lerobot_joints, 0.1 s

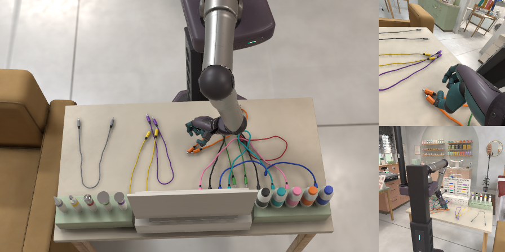R joints 17 83 13 104 101 -53 49, 314 -149 844, 18 -33 -93, -88 -47 0, 12, tips 17 28 106, 17 66 108, 6 43 74, -10 41 66, -21 39 59. Torso joints 914. Base. Camera 1097 -319 2581, -44 8 -90, 22 98 -1
{"j1.pos": 17.0, "j2.pos": 83.4, "j3.pos": 12.9, "j4.pos": 104.3, "j5.pos": 100.7, "j6.pos": -52.6, "j7.pos": 48.7, "grip.pos": 13, "thumb_x.pos": 17.1, "thumb_y.pos": 27.6, "thumb_z.pos": 106.2, "index_x.pos": 17.4, "index_y.pos": 66.4, "index_z.pos": 107.7, "middle_x.pos": 6.2, "middle_y.pos": 43.0, "middle_z.pos": 74.0, "ring_x.pos": -10.1, "ring_y.pos": 40.6, "ring_z.pos": 65.8, "little_x.pos": -21.1, "little_y.pos": 39.3, "little_z.pos": 59.5, "t1.pos": 914.0, "forward.pos": 0.0, "left.pos": 0.0, "turn_left.pos": 0.0}

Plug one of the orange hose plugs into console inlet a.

{"j1.pos": 18.5, "j2.pos": 85.2, "j3.pos": 11.4, "j4.pos": 100.1, "j5.pos": 99.6, "j6.pos": -52.1, "j7.pos": 44.6, "grip.pos": 12, "thumb_x.pos": 17.9, "thumb_y.pos": 27.2, "thumb_z.pos": 106.2, "index_x.pos": 17.6, "index_y.pos": 66.8, "index_z.pos": 107.5, "middle_x.pos": 6.2, "middle_y.pos": 43.0, "middle_z.pos": 74.2, "ring_x.pos": -10.2, "ring_y.pos": 40.6, "ring_z.pos": 65.8, "little_x.pos": -21.2, "little_y.pos": 39.3, "little_z.pos": 59.3, "t1.pos": 914.0, "forward.pos": 0.0, "left.pos": 0.0, "turn_left.pos": 0.0}
